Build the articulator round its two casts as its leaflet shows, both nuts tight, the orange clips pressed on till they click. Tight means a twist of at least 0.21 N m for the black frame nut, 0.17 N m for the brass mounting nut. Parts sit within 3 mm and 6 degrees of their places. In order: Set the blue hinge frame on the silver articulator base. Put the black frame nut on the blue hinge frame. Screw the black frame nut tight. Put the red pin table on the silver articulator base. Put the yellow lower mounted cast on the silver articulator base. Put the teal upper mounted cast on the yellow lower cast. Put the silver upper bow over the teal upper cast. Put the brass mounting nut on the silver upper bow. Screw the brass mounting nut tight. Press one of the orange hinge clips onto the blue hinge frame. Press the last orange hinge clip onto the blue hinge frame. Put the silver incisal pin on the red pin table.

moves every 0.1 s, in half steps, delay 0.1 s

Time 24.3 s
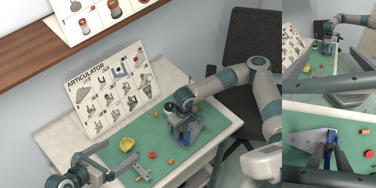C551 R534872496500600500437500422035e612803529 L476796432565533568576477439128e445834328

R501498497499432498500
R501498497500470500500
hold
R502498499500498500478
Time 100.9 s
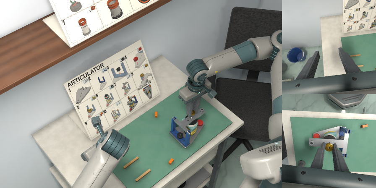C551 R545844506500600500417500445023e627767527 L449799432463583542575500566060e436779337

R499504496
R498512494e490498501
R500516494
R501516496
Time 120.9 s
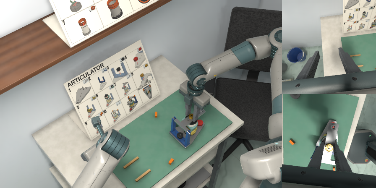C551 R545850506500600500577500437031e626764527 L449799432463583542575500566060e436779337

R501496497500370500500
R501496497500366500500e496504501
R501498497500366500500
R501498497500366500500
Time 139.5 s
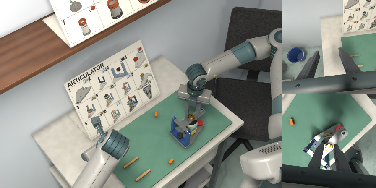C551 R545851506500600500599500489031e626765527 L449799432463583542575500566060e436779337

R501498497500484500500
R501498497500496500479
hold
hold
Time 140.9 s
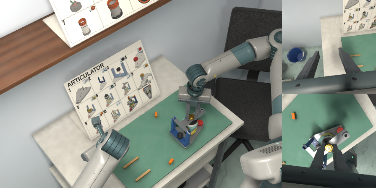C551 R545851506500600500599500486024e626765527 L449799432463583542575500566060e436779337

hold
R501500497
R501496497500502500515e496492499
R501496497500502500507
R499492498
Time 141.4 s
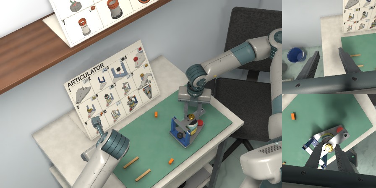C551 R545851506500600500599500485035e626765527 L449799432463583542575500566060e436779337

R501478497
R499460498
R494442502503492501500
R488438508507482502500
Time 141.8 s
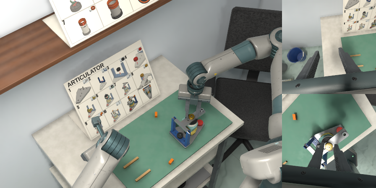C551 R545846506500600500599500485031e626763527 L449799432463583542575500566060e436779337

R481456514509470501500
R475478520513462500504
R472500523513458500500e471490501
R470510524515454502500e471494501
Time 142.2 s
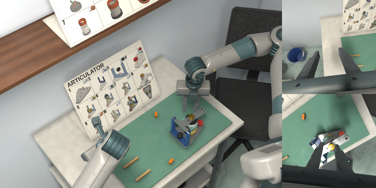C551 R541841509499600506600501505035e624760526 L449799432463583542575500566060e436779337

R470514524516454504500e475498501
R469518522516454504500
R469520522514454504500
R469522522513454502500
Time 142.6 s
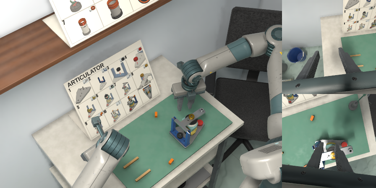C551 R536844514494599514595501532035e620760527 L449799432463583542575500566060e436779337

R467522523514454504500
R467522523514456506500
R467522523513456509500
R467522523511454509500e501516504
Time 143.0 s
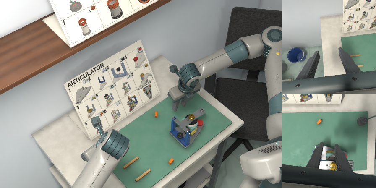C551 R530848518488597519583500556035e619763527 L449799432463583542575500566060e436779337

R467522521512454511500e505516503
R467524521510454512504
R466524519510454512500
R466524519510454512500
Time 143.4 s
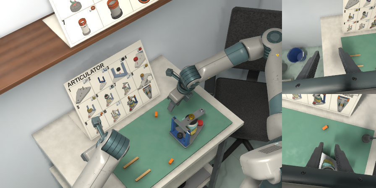C551 R524852522477595520565500576039e620766528 L449799432463583542575500566060e436779337

R466522519508454512497
R466522519508456512500
R465522517507456515500e511518503
R467522516507454515500e507518502
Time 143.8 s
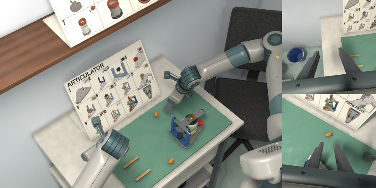C551 R518857525466593516542500591036e622771528 L449799432463583542575500566060e436779337

R467522514505454515500e505524503
R467520514504454513500e508526504
R469520514502458514505e503522503
R471518513502462514500
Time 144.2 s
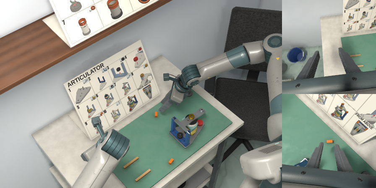C551 R513861528455589507517500599041e624774529 L449799432463583542575500566060e436779337

R478514509502470512497
R485508505502478508500
R492502500
R496498499501494502500
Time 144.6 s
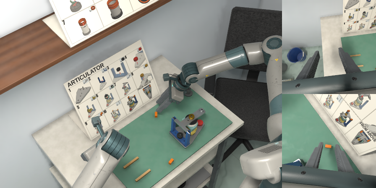C551 R509863530450587501502500600038e624776529 L449799432463583542575500566060e436779337

R499498498
hold
hold
hold
hold
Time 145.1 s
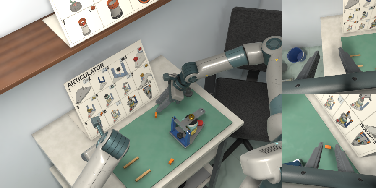C551 R509863530450587501501500600038e624777529 L449799432463583542575500566060e436779337

hold
R497512497
R492530496
R486550496
R482560497
R485556498
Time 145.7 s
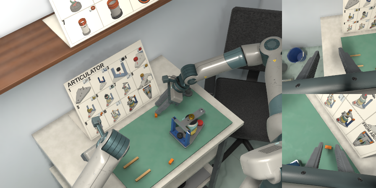C551 R508869530450587501501500600038e620779530 L449799432463583542575500566060e436779337

R489544497
R495526497
hold
hold
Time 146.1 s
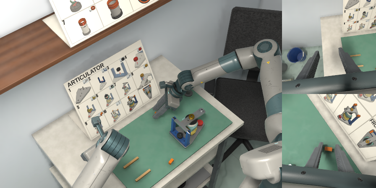C551 R506876530450587500501500600038e617782530 L449799432463583542575500566060e436779337

hold
R499496498500500500473
hold
hold
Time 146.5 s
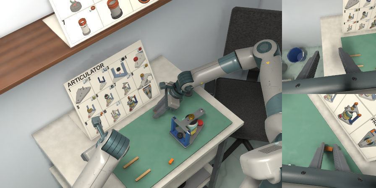C551 R506876530450587500501500600023e617782530 L449799432463583542575500566060e436779337

R501498497
R501496497
R501482497e496486499
R503464495500502500500
R508444485500512500500
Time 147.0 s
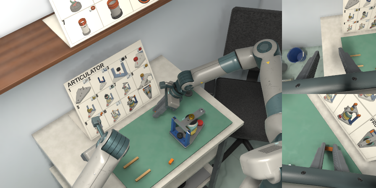C551 R506874530450586501501500600023e618780530 L449799432463583542575500566060e436779337

R519434473500524500500
R527430465500536500500
R530432461500540500500
R531436459500544500500
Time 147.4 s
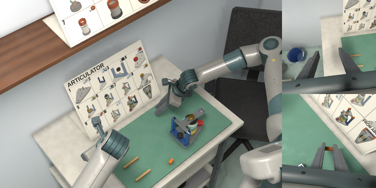C551 R509863525450586509518500598023e623776529 L449799432463583542575500566060e436779337

R533442458499544498500
R533444456500544500500
R535446456500544500500e489474497
R535446456502546499500e479468498
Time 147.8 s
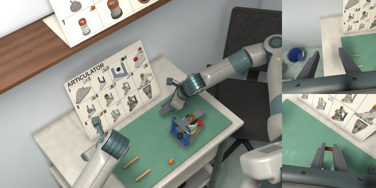C551 R515854519454586521543500590023e624774529 L449799432463583542575500566060e436779337

R535444456501546497500e470462499
R535446458499546498500e463466497
R537450457499544498500e461464495
R533458458500540500500
